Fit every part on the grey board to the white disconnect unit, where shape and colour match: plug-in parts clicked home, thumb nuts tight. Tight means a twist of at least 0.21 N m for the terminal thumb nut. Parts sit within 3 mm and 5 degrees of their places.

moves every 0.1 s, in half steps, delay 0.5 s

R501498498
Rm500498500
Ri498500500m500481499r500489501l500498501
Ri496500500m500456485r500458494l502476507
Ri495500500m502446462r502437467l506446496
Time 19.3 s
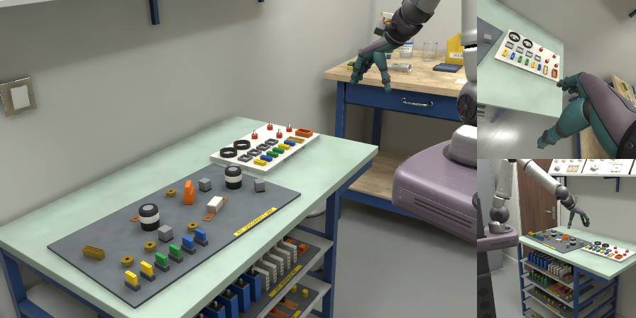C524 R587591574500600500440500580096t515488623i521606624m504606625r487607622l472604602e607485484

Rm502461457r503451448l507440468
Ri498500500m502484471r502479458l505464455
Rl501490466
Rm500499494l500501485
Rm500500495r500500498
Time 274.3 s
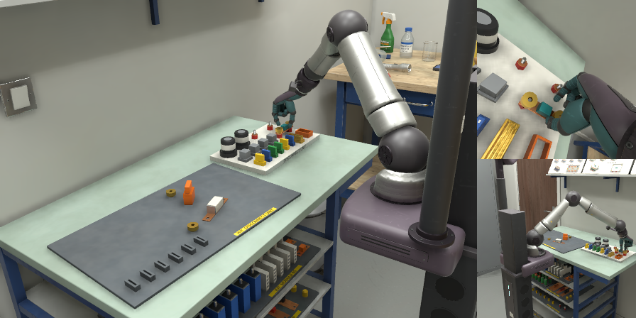C524 R533648653500600500418500558018t514524625i515569625m506543574r490540566l478540559e568552564

R456498498
R449498456
R478498439
R510498447
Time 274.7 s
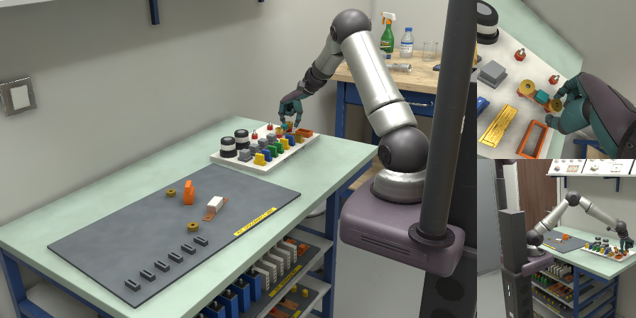C524 R540647655500600500418500557018t516526625i515573626m506543574r490540566l478540559e570552565

R545498496t504505499
R555498539t501501500
R524500557
R491500547e483536528
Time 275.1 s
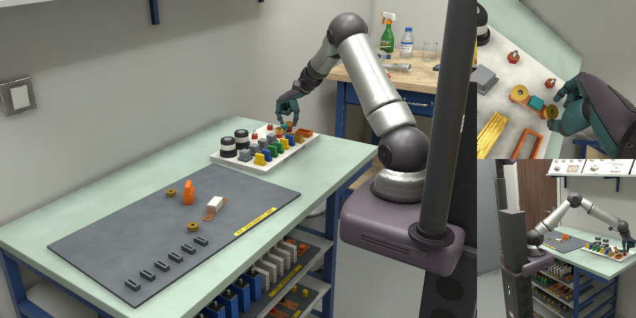C524 R536648655500600500418500558022t510520625i515569625m506543574r490540566l478540559e568554566

R454500500e472510499
R447498457e472482471
R480498437
R513498447
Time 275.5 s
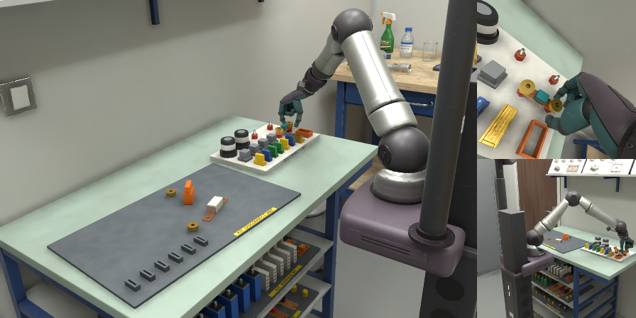C524 R540647655500600500418500558018t516525624i515573626m506543574r490540566l478540559e571551565

R544498494t504505499
R553498540t501501499
R524500557
R492500549t499499500
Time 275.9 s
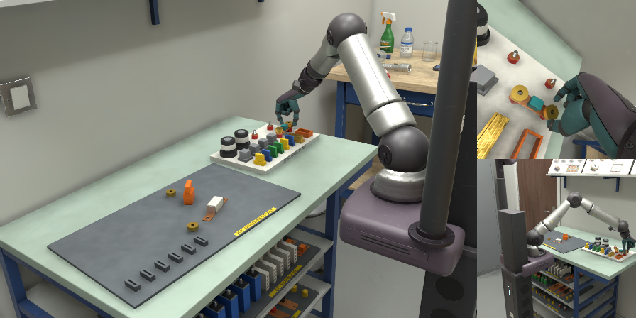C524 R535648655500600500418500558022t511519625i515569625m506543574r490540566l478540559e568554566

R456498498
R448498455
R478498439
R511496449t504505500
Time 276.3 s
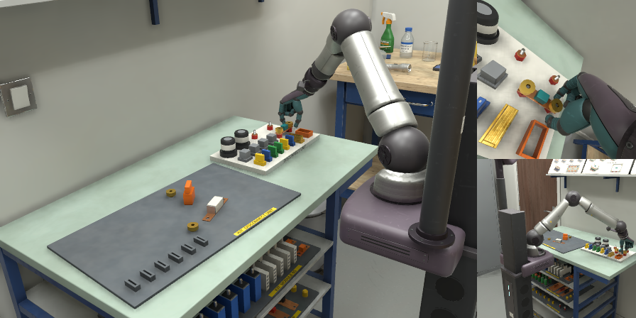C524 R540647655500600500418500557018t516525624i515573626m506543574r490540566l478540559e570552565

R548498496e516494501
R555498539e513522527
R522500559
R491500547
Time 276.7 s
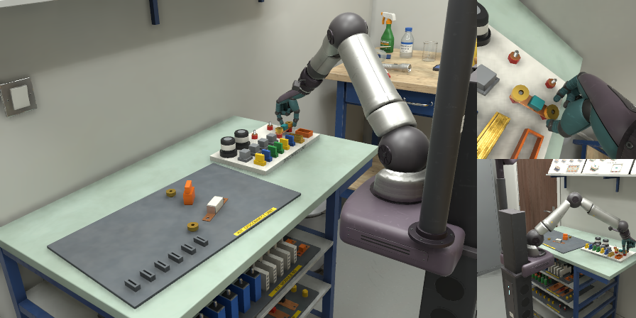C524 R535648655500600500418500558023t511519625i515569625m506543574r490540566l478540559e568554566

R456498498500496500500
R449498453500490500500
R480498437501486502500
R514498449501484502500
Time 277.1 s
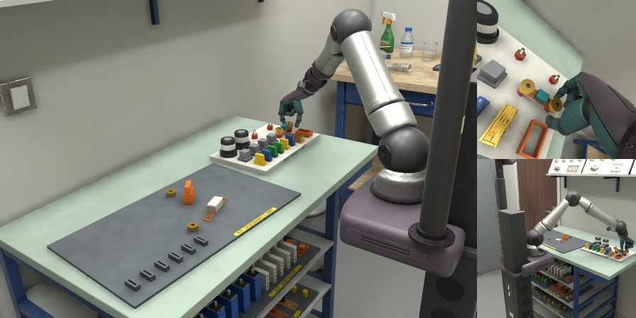C524 R540648655500600500418500557019t515525624i515573626m506543574r490540566l478540559e570552565

R546498500500486500500
R548498539500484500500t500499500i499502500
R517500522500474500500i500502500
R489498486500464500500
